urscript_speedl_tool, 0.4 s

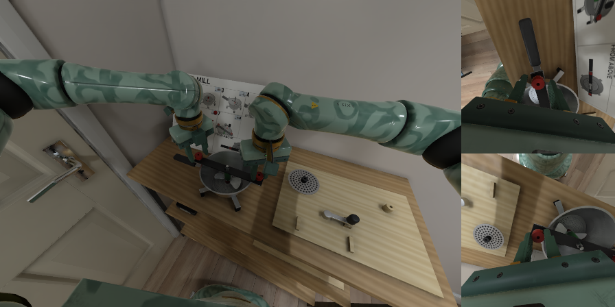R 82 361 258, 1 100 -1, -99 1 -15, 24. L -105 366 341, 1 100 0, 77 -1 64, 42. Base. Camera 494, 0 73 69, 100 0 0

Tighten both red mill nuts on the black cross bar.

speedl(in_tool([0.001, 0.000, 0.006, 0.00, 0.00, 0.00]), a=5) # right
rq_move(255) # right
speedl(in_tool([0.001, 0.001, 0.001, 0.00, 0.00, 0.00]), a=5) # left
rq_move(158) # left
set_base([0.000, 0.000, 0.000])
